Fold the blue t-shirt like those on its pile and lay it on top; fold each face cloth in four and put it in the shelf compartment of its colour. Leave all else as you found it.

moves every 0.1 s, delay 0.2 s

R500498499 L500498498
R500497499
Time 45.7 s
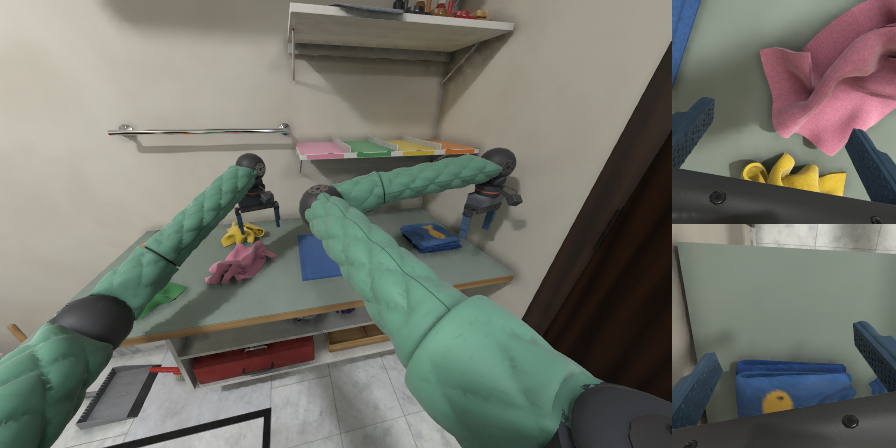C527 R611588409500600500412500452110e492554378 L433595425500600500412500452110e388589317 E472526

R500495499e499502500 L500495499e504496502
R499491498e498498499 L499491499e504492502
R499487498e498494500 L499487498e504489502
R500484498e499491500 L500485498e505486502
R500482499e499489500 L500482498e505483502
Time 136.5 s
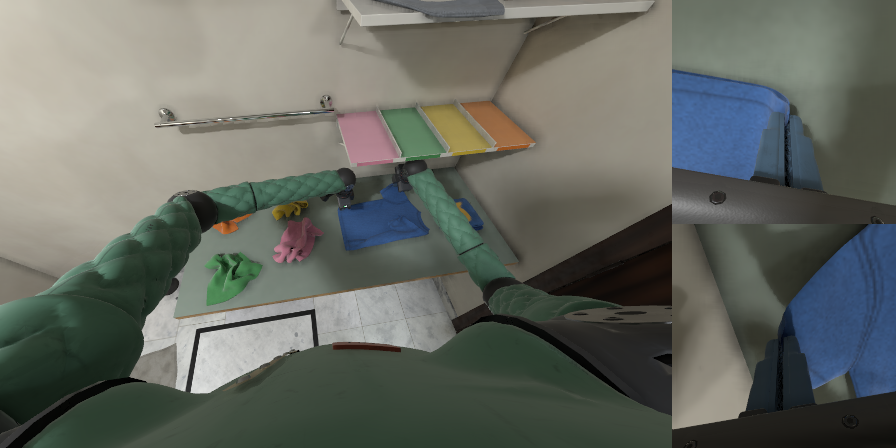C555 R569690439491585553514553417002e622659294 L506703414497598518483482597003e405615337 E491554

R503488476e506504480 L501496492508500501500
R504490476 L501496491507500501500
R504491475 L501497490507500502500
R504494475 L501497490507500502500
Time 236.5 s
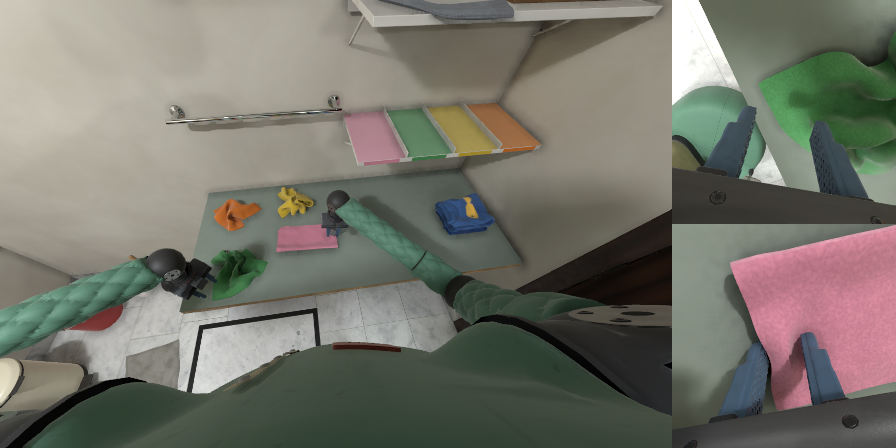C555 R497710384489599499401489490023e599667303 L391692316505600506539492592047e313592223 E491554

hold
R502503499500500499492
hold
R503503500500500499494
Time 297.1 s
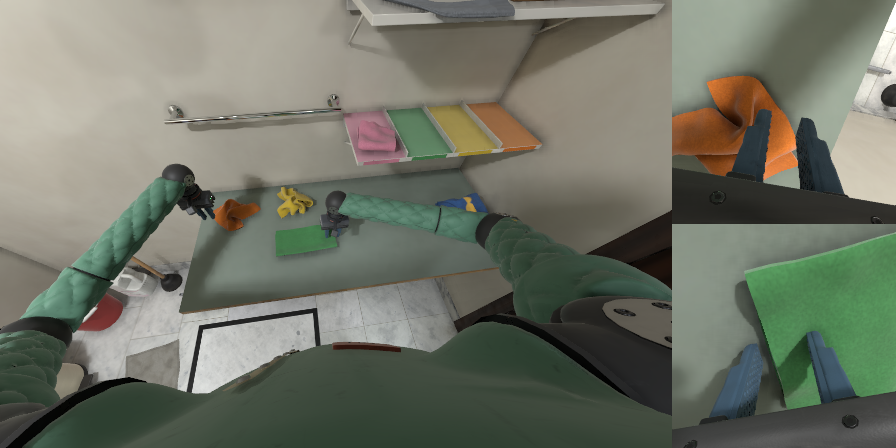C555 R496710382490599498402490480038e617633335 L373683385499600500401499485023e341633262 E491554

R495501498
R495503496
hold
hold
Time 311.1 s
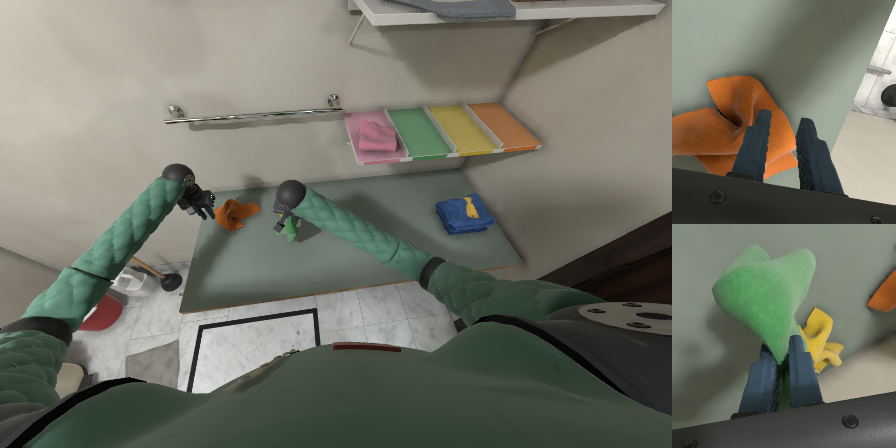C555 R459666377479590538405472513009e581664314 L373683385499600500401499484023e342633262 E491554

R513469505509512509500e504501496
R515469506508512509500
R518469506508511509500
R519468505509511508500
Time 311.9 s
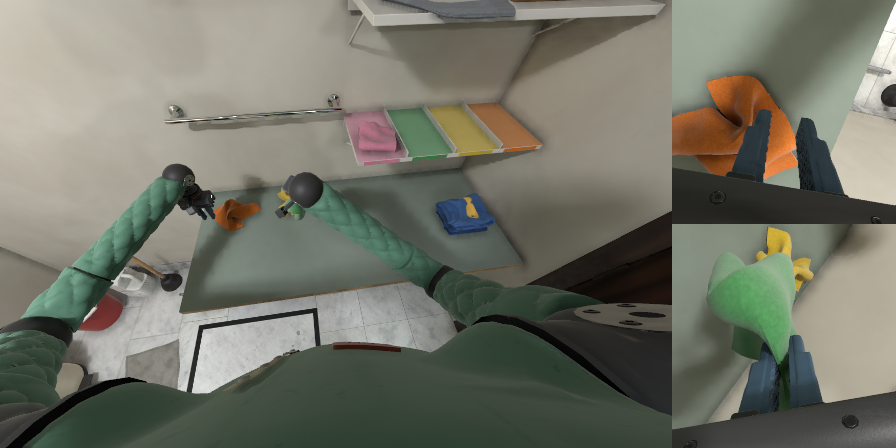C555 R471640382477572565422446532009e585667309 L373683385499600500401499485023e342633262 E491554

R519463505508511509500e498500500
R519460505509510509500e497499502
R518457506509508510500e497498505
R518452507509507510500e495497508
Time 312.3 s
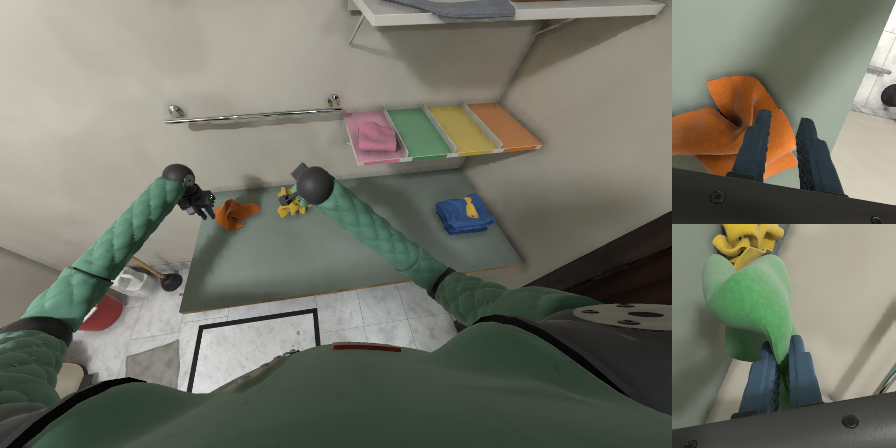C555 R479625384480561576435433537009e586666308 L373683385499600500401499485023e342633262 E491554

R519449507508507510500e493495511
R520448507509507510500e492493513
R520448507509507510500e492493514
R521451508509507510500e493493513
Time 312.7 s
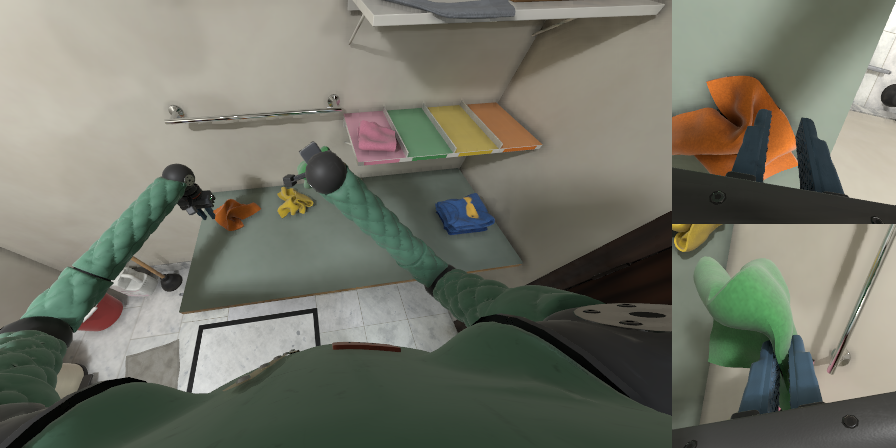C555 R487606387480549585450421534009e584665312 L373683385499600500401499484023e342633262 E491554

R523458508509508510500e497495509
R524466508509507510500e501498504
R528473508506506509500e506499500
R531480508503504508500e510499498
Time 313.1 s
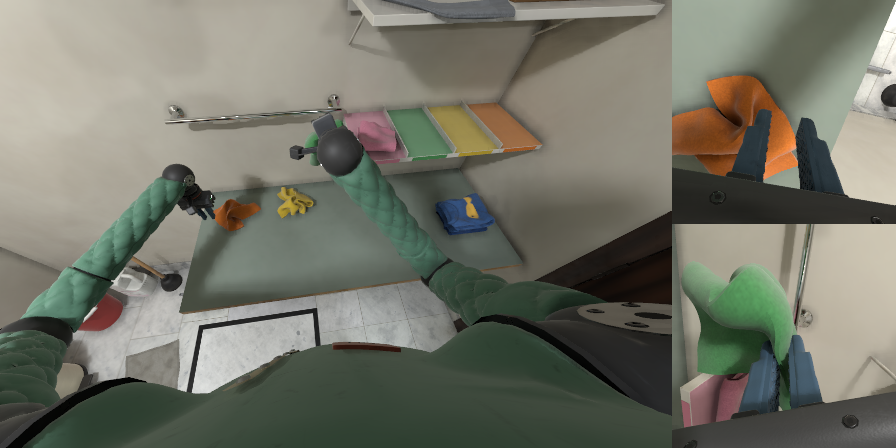C555 R495587391484536592465411528009e583663316 L373683385499600500401499485023e342633262 E491554

R536483508502503507500e516498497
R541485508501502506500e520498497
R546486510500502506500e524497495
R549488511500502507500e526498493
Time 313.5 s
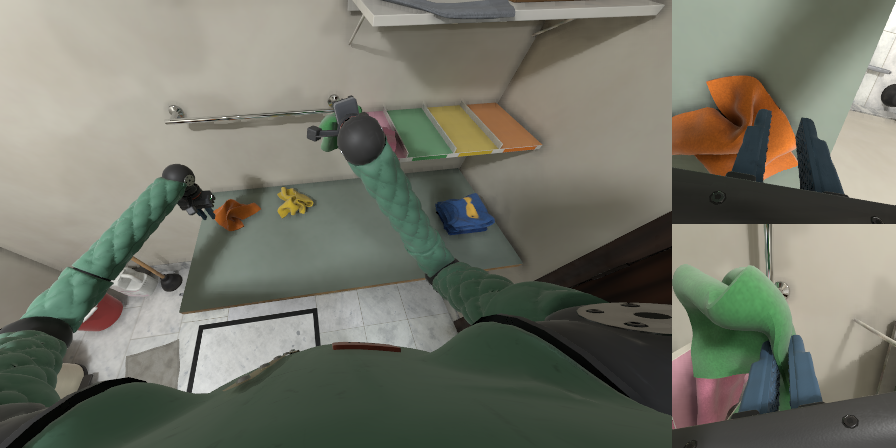C555 R506580395485531594475407526009e587662315 L373683385499600500401499485023e342633262 E491554

R549490511500502507500e526498491
R549491511500502506500e525498490
R547494512500502505500e524498488
R546497513500502504500e524498487
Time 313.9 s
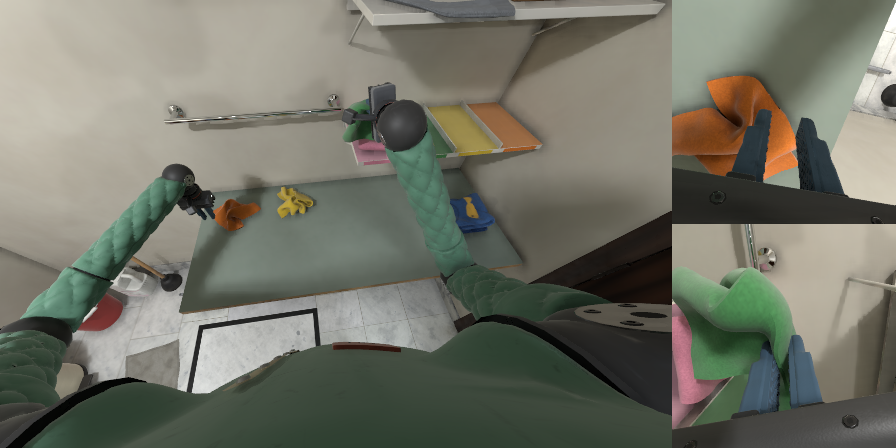C555 R528575400484530594485405527009e601660311 L373683385499600500401499485023e341633262 E491554

R549499514499502504500e527496487
R552500515
R553501516499501502500
R553503517498501502500e526494487
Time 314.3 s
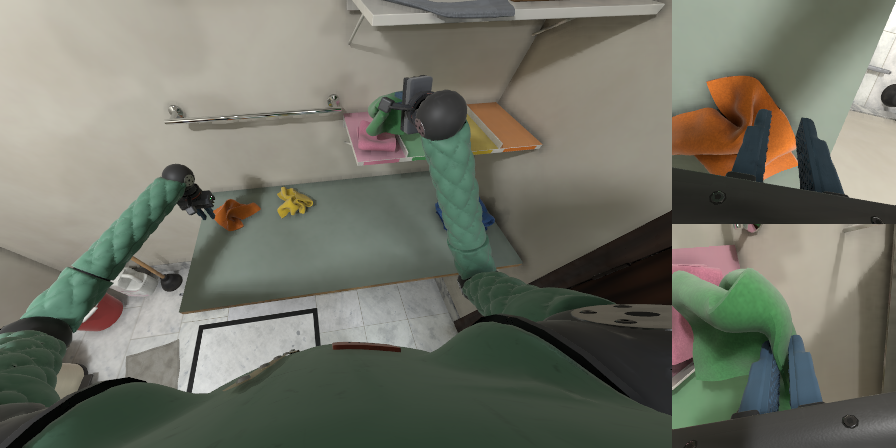C555 R547574406485530594490405529009e613659306 L372683385499600500401499485023e341633262 E491554

R548505519498502503500e522493490
R541506520498501503500e516494494
R531506521498501502500
R521505523498501502500
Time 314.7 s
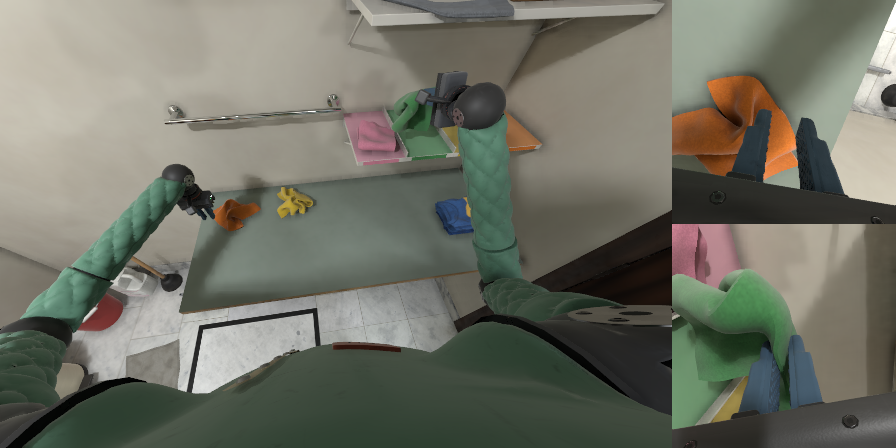C555 R566576414485532593493405532009e623657300 L372683385499600500401499485023e341633262 E491554

R511506527497501501500
R504508533496500500500
R500510537495500499500e493489525
R498509537496501500500e491489525
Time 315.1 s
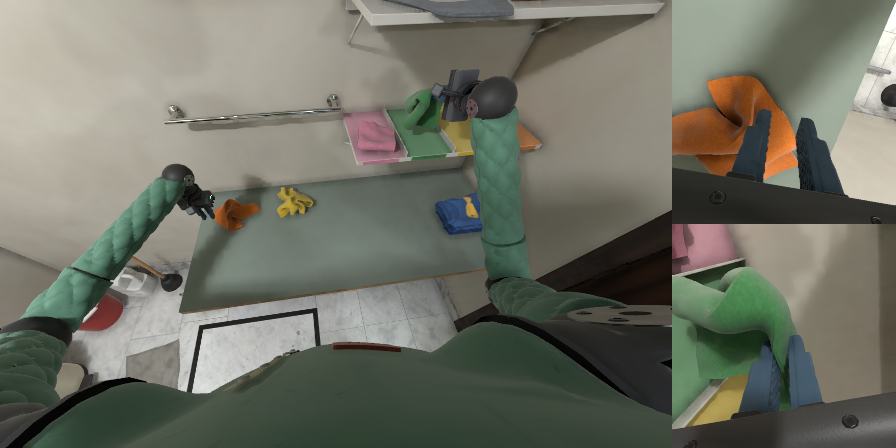C555 R574579424485535592495406535009e623655302 L372683385499600500401499485023e341633262 E491554

R498508531497501500500e490491522
R498505521498500500500e491494517
R499501510e493496511
R500499502499500500500e495498506
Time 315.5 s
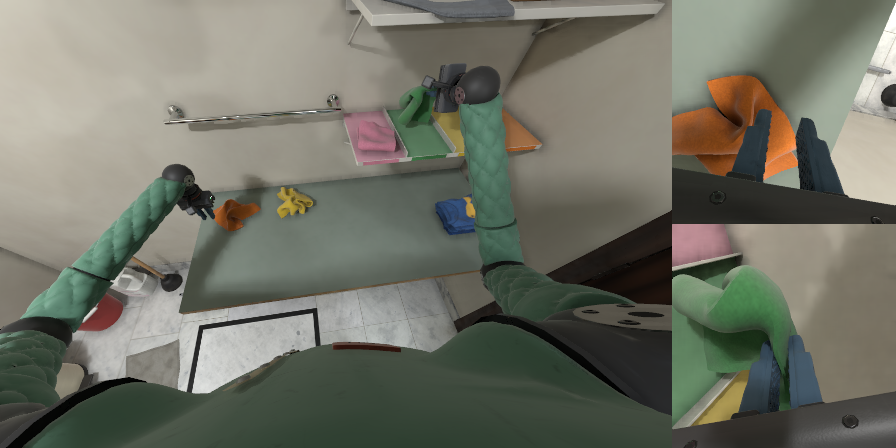C555 R573583439486541590494409540009e621651311 L372683385499600500401499484023e341633262 E491554

Re496499505
hold
hold
hold
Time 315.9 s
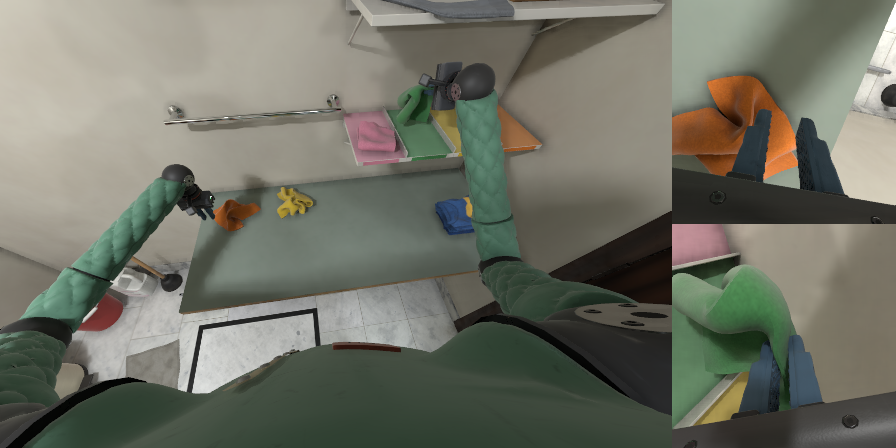C555 R573584442486542590494409541009e620650313 L372683385499600500401499484023e341633262 E491554

hold
hold
hold
hold
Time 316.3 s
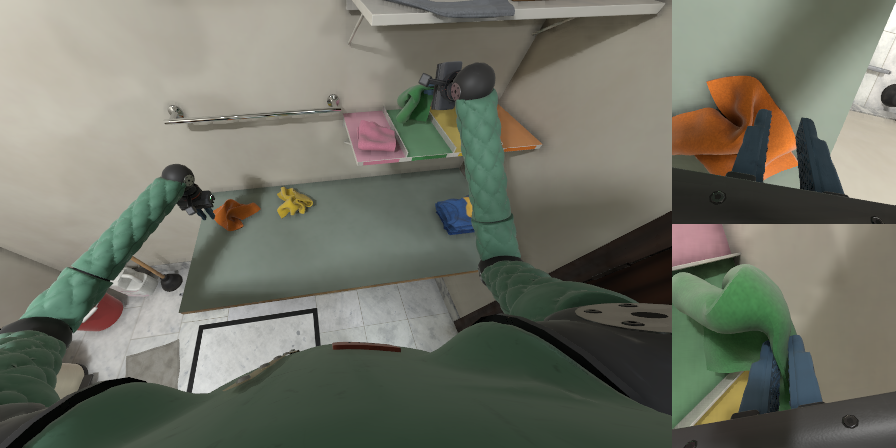C555 R573584442486542590494409541009e620650313 L372683385499600500401499485023e341633262 E491554

R500502509
R500506520
R500510524
R500513521
R501512511499500500500
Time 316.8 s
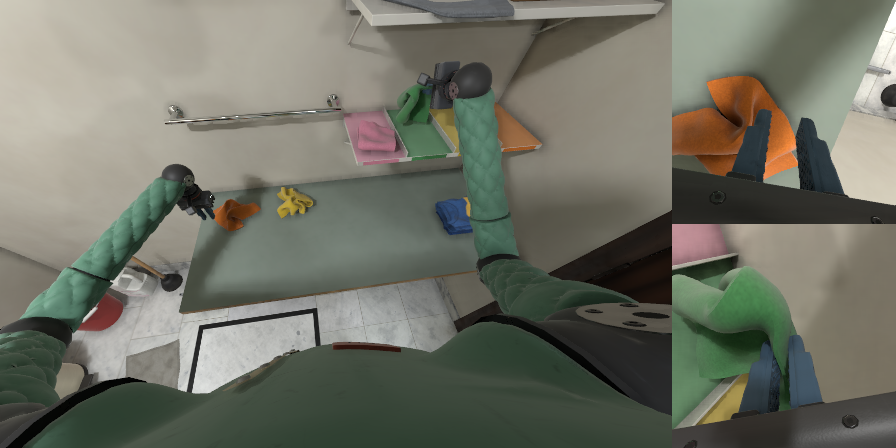C555 R572586447486542590494409541009e617650316 L372683385499600500401499485023e341633262 E491554

R503510498498500500500
R505509482497500500500
R506510471496500500500e510504485
R505510469494500499500
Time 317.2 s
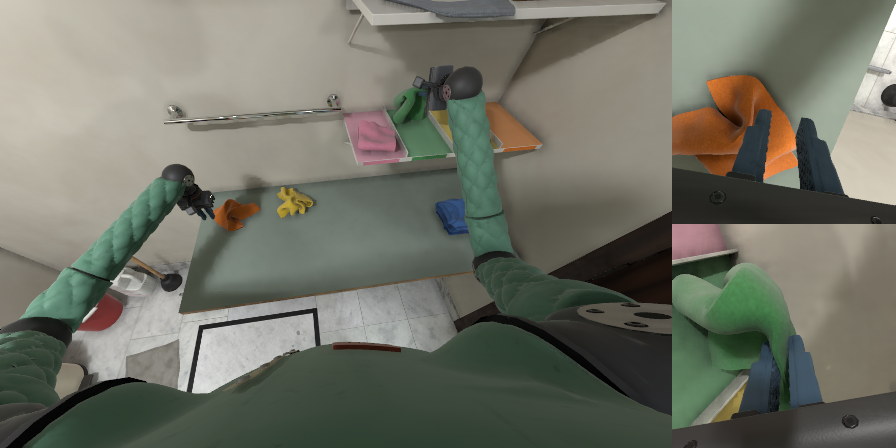C555 R573591451486543589494410543009e617650315 L372683384499600500401499484023e341633261 E491554

R505512471493500499500
R504514474493500499500
R504516475493500499500
R504515475492500499500
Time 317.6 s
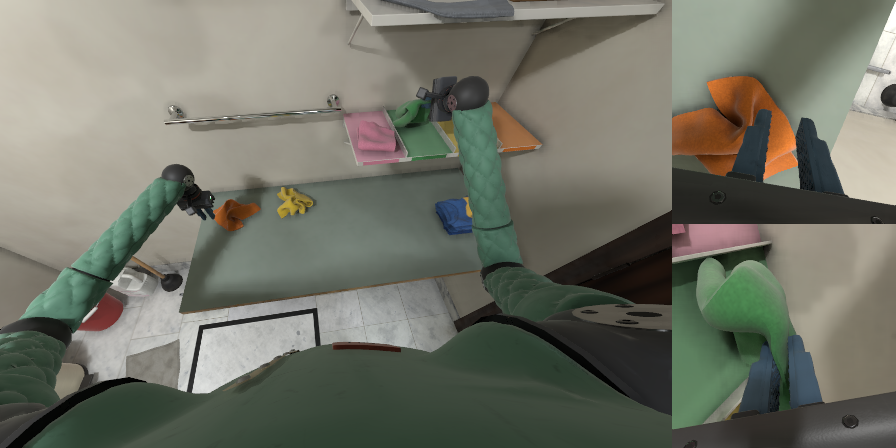C555 R574596439486550585493414550009e622653306 L372683385499600500401499485023e341633262 E491554

R505517476491500499500
R504518477490500499500e509500492
R504521480490500499500
R503521483490500499500
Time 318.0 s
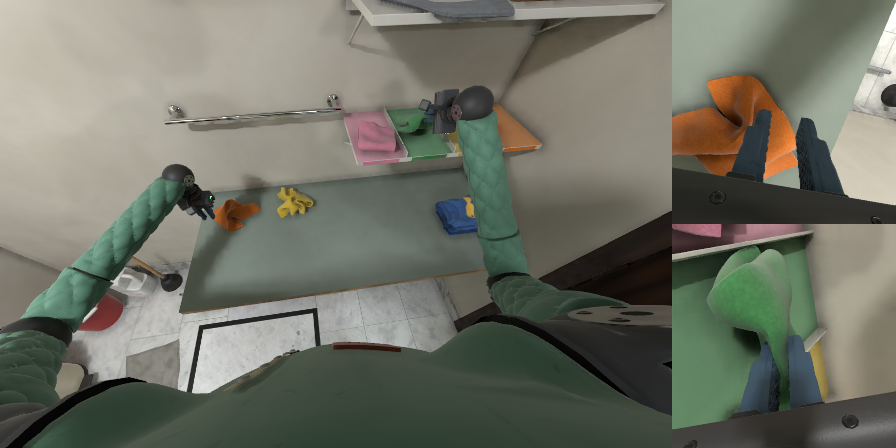C555 R576603430487558580491419558009e625654302 L372683385499600500401499485023e341633262 E491554

R502520487492500499500
R501517490493500499500
R501512493495500499500
R501506496497500499500
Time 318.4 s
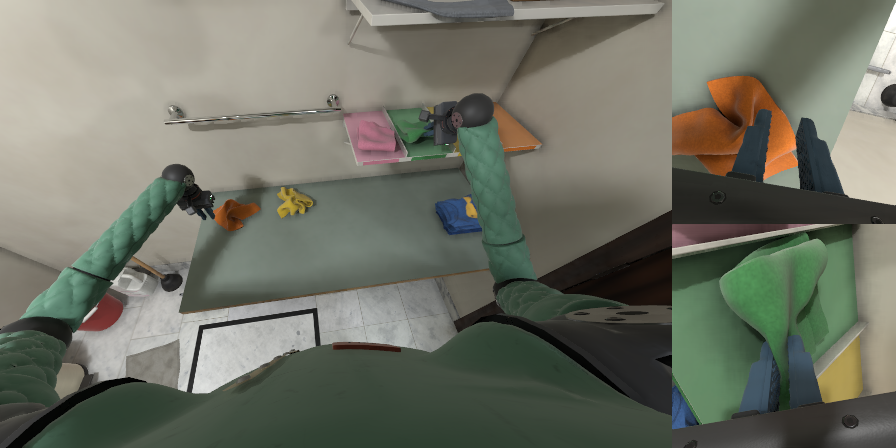C555 R577613423488569571490428568009e628655297 L372683385499600500401499485023e341633262 E491554

R501501498
hold
hold
hold
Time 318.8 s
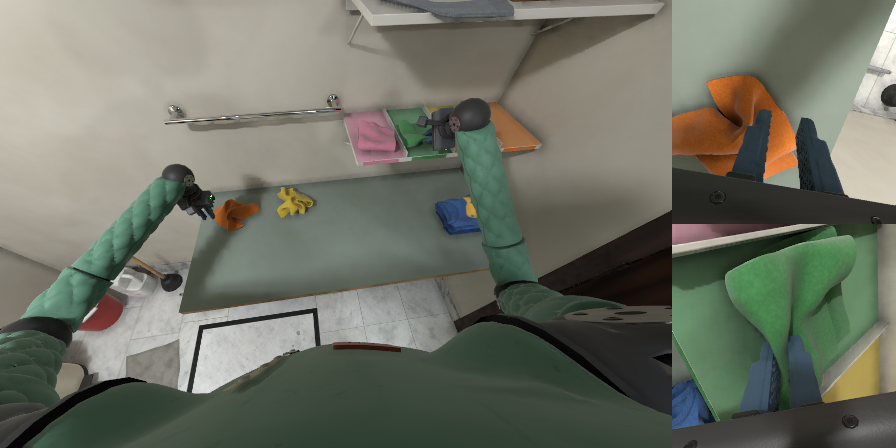C555 R577615422489572569489430571009e628655297 L372683385499600500401499485023e341633262 E491554

R501497498500500500540
R501495497500500500540
R501495495500500500540
R502496494500500500527
R502497493
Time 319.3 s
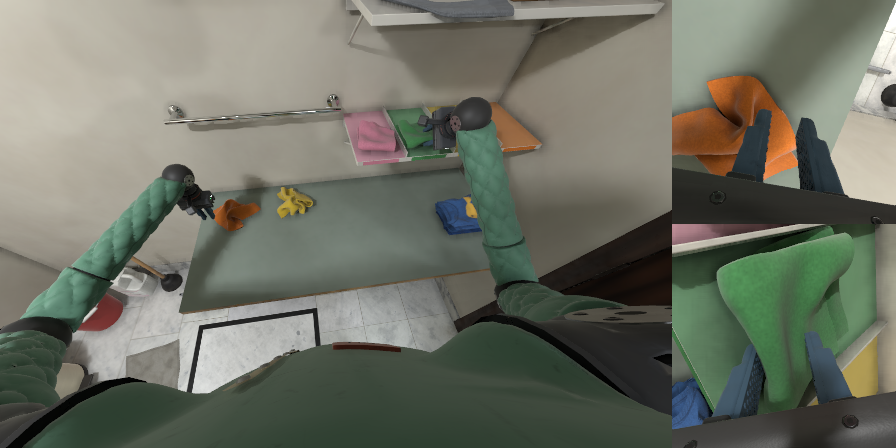C555 R577614421489571569489430571049e628655297 L372683385499600500401499485023e341633262 E491554

R502498492
R502499492
R502499492
hold
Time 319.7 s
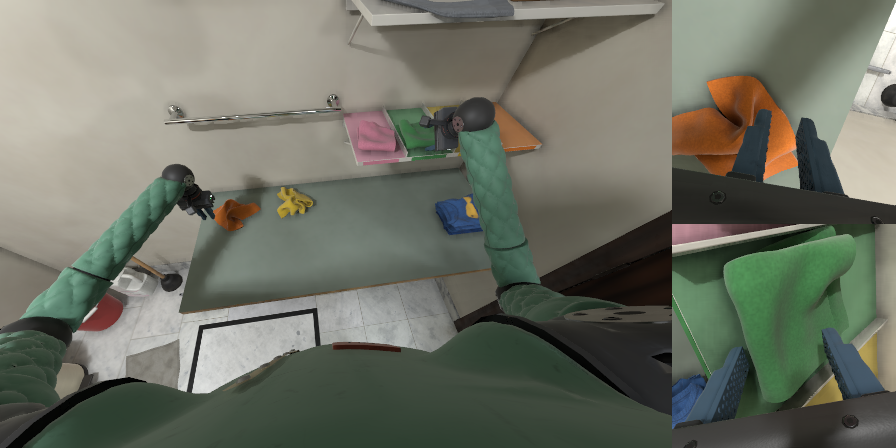C555 R578613419489571569489430571062e629655296 L372683385499600500401499485023e341633262 E491554

hold
hold
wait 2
R501493487501500500500 L502499499500500500518
R501488475502500500500e506501490 L503501500
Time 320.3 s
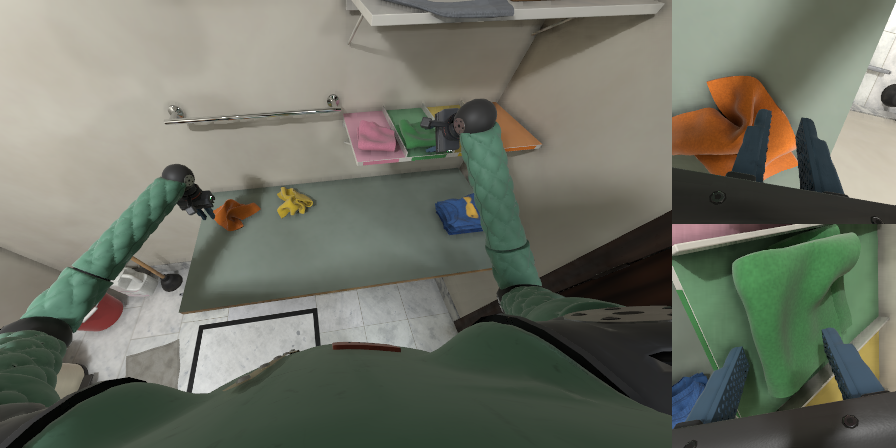C555 R578614417489572569489430571062e629655294 L372683385499600500401499485023e341633262 E491554

R496489466504498499500e508503483 L504502501500499501500
R488494463504497498500e505505481 L505503501
R475499465504496496500e499506486 L506504502
R465501470503495495500e494505495 L505504502500499500500
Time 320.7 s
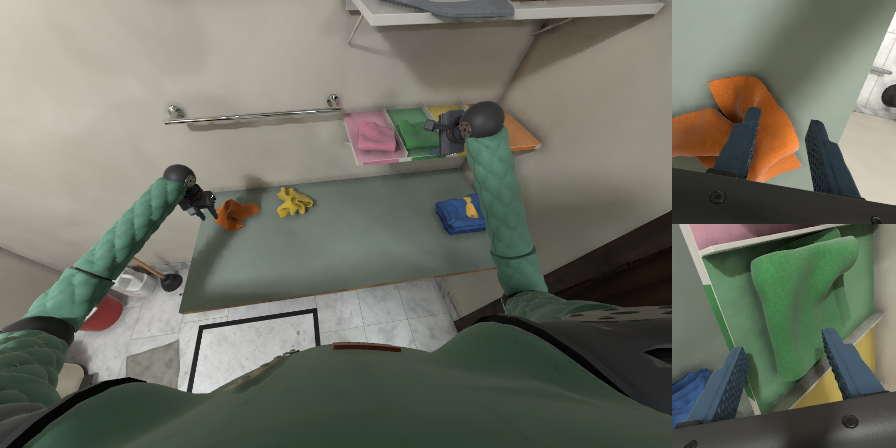C555 R577610409489570571488428569062e632656289 L373684385499600500401499484041e341633262 E491554

R459504479500494495500e489504508 L505505503
R458507486497494495500e485502518 L506506502500499501500
R460511491495495495500e484501522 L506506502
R462515491494495495500 L506505502500499501500
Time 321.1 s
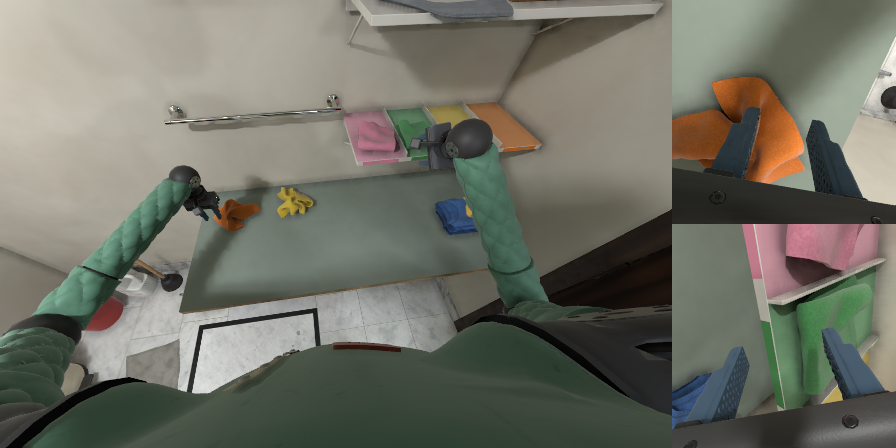C555 R562611397488568572478427565062e629659288 L375687387498600500402498483041e344635265 E491554

R462519489494494495500 L507504502
R461522489494494495500 L508504502500499501500
R461526490494494495500e479506513 L508504502
R461529491494494495500e479505512 L507505502
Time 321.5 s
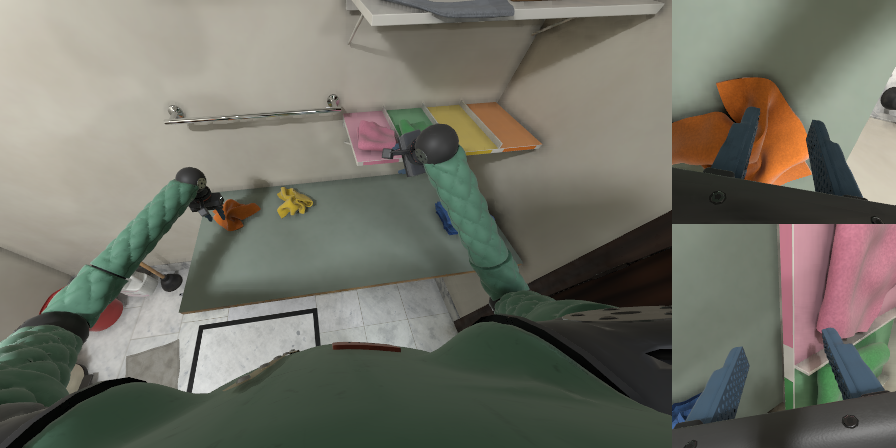C555 R546619393489575566467435568062e622660294 L378690388497600500402497482041e346637266 E491554

R461531492494495495500e478506509 L507505502500499501500
R462532492494495495500e477507508 L508504503
R462532491494494495500e477507507 L508504503500499501500
R463532490494494495500e476508507 L508505502
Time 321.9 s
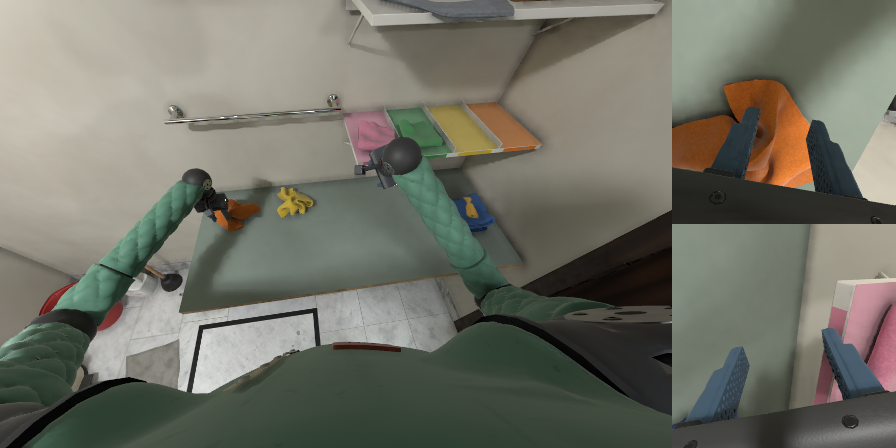C555 R529632390490581558457444571062e614663297 L381692389496600499402496480041e349639268 E491554

R463530490494494495500e475507508 L507505502500499501500
R463527491494494496500e474506510 L506505502
R464524494494494497500e473505512 L506505502
R464523497494493497500e472504513 L507505502500499500500
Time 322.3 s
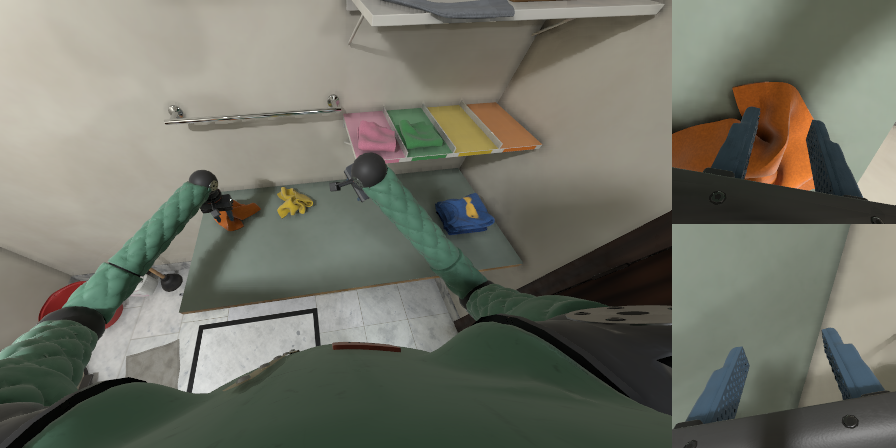C555 R513645386492586550447454571062e604666299 L384695391495600499402495479041e351640270 E491554

R464523499494493497500e472502513 L508504502
R464523500494493497500 L507504502500499501500
R463524503494493497500 L507504502
R465524506494493496500 L506504503500499501500
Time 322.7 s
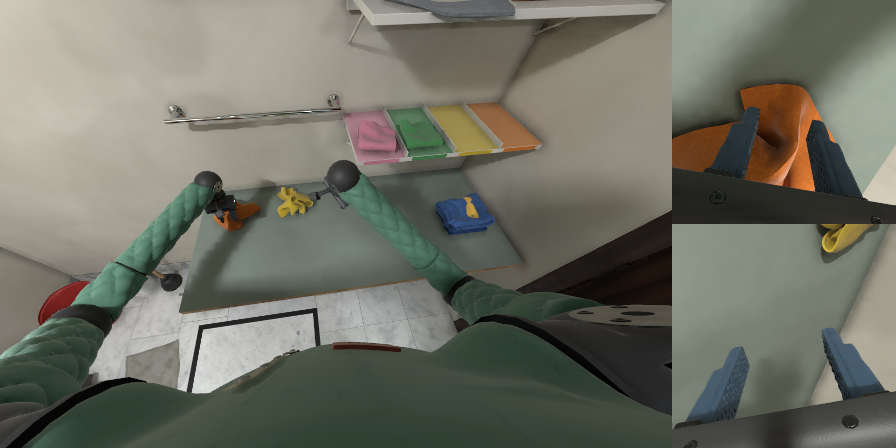C555 R497656385492590542438463569062e593667304 L386698392495600499403495478041e353641271 E491554

R463524508494493496500 L507504503
R463524509494493497500e468495519 L507505503500499501500
R464523510494493497500 L507504502
R464522511494493497500 L507503502
